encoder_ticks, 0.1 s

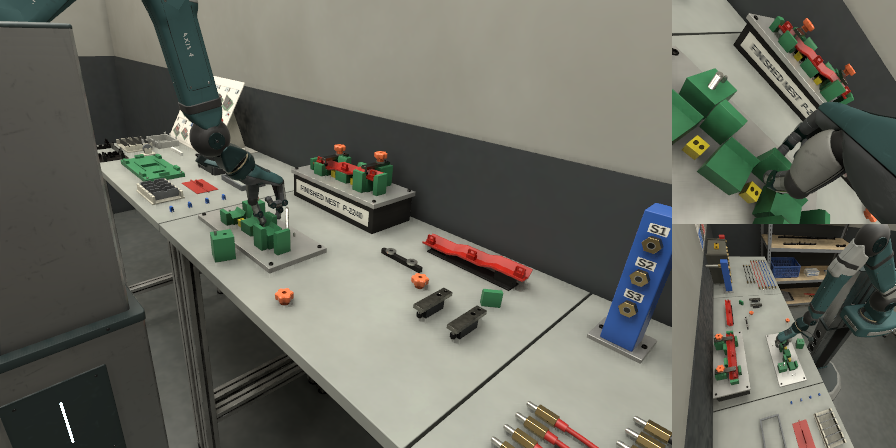R joints 96 39 129 -30 -7, 23 -477 47, -8 -7 -99, 0 -100 7, 13, tips 15 27 124, 15 66 126, 6 44 74. Torso joints 736. Base. Camera -753 6 445, 68 -60 -42, -65 -76 3
3137,2493,3520,1711,1970,13,15,27,124,15,66,126,6,44,74,736,0,0,2048

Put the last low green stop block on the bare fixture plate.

3137,2485,3522,1716,1970,13,16,27,124,15,66,126,6,44,74,736,0,0,2048
